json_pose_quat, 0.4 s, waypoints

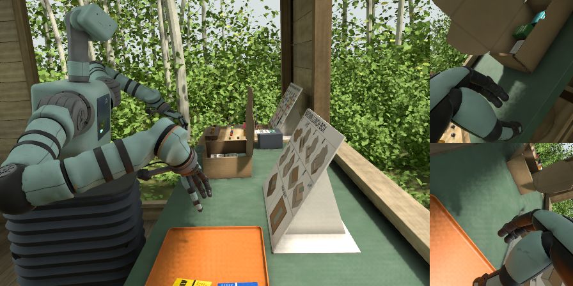R 389 -391 111, 31 -7 -95, 25 97 0, 63, tips 13 2 105, 18 77 105, 3 77 106. L 331 438 113, 16 -7 -98, -89 42 -17, 32, tips 13 -17 105, 17 -62 106, 4 -62 105. Base. Camera 363 -1159 434, 8 97 -24, 99 -10 -6
{"right": {"position": [0.389, -0.391, 0.111], "rotation": [0.160, 0.124, 0.979, -0.018], "gripper": 0.063, "thumb": [0.013, 0.002, 0.105], "index": [0.018, 0.077, 0.105], "middle": [0.003, 0.077, 0.106]}, "left": {"position": [0.331, 0.438, 0.113], "rotation": [0.046, -0.534, 0.841, -0.074], "gripper": 0.032, "thumb": [0.013, -0.017, 0.105], "index": [0.017, -0.062, 0.106], "middle": [0.004, -0.062, 0.105]}, "base": [0.000, 0.000, 0.000]}

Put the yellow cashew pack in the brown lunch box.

{"right": {"position": [0.369, -0.490, 0.111], "rotation": [0.164, 0.141, 0.976, -0.023]}, "left": {"rotation": [0.044, -0.534, 0.841, -0.075], "gripper": 0.033, "thumb": [0.012, -0.018, 0.104], "middle": [0.004, -0.062, 0.106]}}
